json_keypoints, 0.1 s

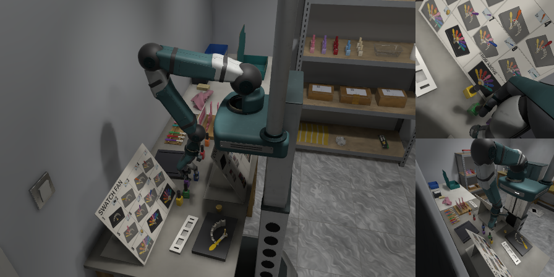R 272 46 139, -37 -7 -93, 91 15 -38, 9, tips 15 30 124, 16 64 125, 7 43 74. Base. Camera -74 1110 1193, 20 -77 -60, -97 -23 -3
{"arm": {"points": [316.4, 54.6, 250.5, 259.0, 44.1, 144.6, 285.1, 48.5, 133.9], "thumb": [15.4, 29.9, 124.4], "index": [15.7, 63.7, 125.3], "middle": [6.6, 43.1, 74.1]}, "base": [0.0, 0.0, 0.000]}

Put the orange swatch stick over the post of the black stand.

{"arm": {"points": [335.0, 6.9, 254.9, 280.5, 1.3, 147.1, 309.1, 2.4, 136.9], "thumb": [15.5, 28.5, 124.8], "index": [15.7, 64.9, 125.6], "middle": [6.5, 43.1, 73.7]}, "base": [0.2, 0.0, -0.001]}
